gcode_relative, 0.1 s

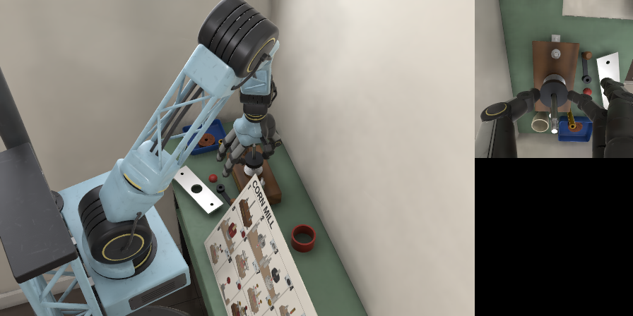R 531 204 124, 0 1 -100, -98 19 0, 49, tips 0 -38 176, 30 95 176, 0 35 178, -30 95 176. Camera -52 -772 1482, 30 56 -77, 88 -48 -1

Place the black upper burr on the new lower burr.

G91 G1 X-0.8 Y0.2 Z-8.0 A0.0 B0.0 C0.0 S34.8
